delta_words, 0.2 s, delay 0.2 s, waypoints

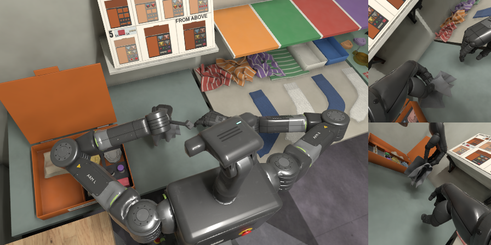R 144 994 563, -43 89 15, -84 -45 31, 28, tips 15 17 125, 15 76 125, 6 43 74, -10 40 66, -21 40 59. L -10 914 536, 0 100 3, -9 3 -100, 1, tips 15 -41 122, 21 -57 125, 4 -56 125, -13 -53 122, -28 -54 109. Base. Camera 1901, 6 86 51, 100 -7 0

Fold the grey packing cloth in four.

R left 15 down 2 away 5 tipnear 11 cw 7 tipleft 7 close 1t500500500i501499500m500500500r500500499l500500500 L left 1 up 3 away 10 tipaway 0 close 1t502489496i500509497m500504498r500501500l500499500 B499500500
